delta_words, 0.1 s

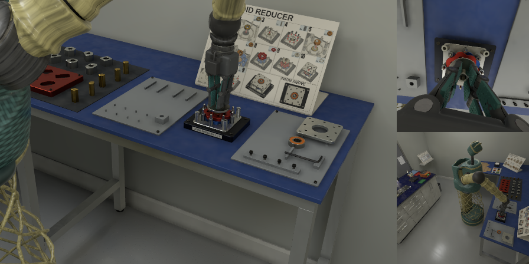R 89 639 1306, 0 100 0, 79 0 -61, 16. Base. Camera 722, 2 50 87, 100 -5 0

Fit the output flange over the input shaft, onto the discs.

R left 1 down 4 close 16 B500500500
